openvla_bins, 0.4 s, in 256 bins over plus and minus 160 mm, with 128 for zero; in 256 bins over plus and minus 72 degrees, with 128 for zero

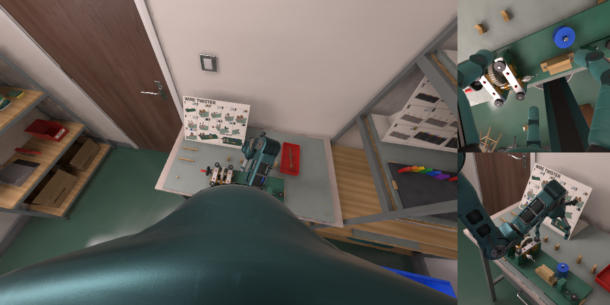R 106 41 765, 0 49 87, 44 78 -44, 117, tips 0 -67 153, 58 33 153, -58 33 153. Base. Camera 919, 0 -50 -87

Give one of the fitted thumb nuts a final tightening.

157 128 118 128 131 135 255 128 118 128 135 132 128 121 132 127 128 128 128
